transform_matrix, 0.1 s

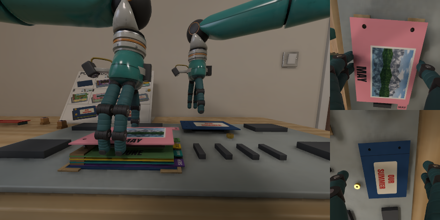R 590 -95 88, 0 0 -100, 100 -5 0, 126, tips 0 -75 145, 12 74 147, -12 74 146. L 410 82 49, -4 6 -100, 100 1 -4, 105, tips 0 63 146, 12 -60 147, -12 -60 147. Base. Head 1 6. Camera 187 2 116, 99 2 -10, 2 -100 0
right matrix: 0.047 0.999 0.004 0.590 0.999 -0.047 0.004 -0.095 0.004 0.004 -1.000 0.088; gripper: 0.126; thumb: 0.000 -0.075 0.145; index: 0.012 0.074 0.147; middle: -0.012 0.074 0.146
left matrix: -0.008 0.999 -0.044 0.410 0.998 0.010 0.061 0.082 0.061 -0.043 -0.997 0.049; gripper: 0.105; thumb: 0.000 0.063 0.146; index: 0.012 -0.060 0.147; middle: -0.012 -0.060 0.147
base: 0.000 0.000 0.000
head: 0.021 0.101

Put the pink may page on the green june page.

right index: 0.012 0.074 0.146; middle: -0.012 0.074 0.147
left matrix: -0.008 0.999 -0.044 0.410 0.998 0.011 0.060 0.082 0.061 -0.044 -0.997 0.045; gripper: 0.090; thumb: 0.000 0.054 0.147; index: 0.012 -0.053 0.148; middle: -0.012 -0.054 0.148
head: 0.023 0.101
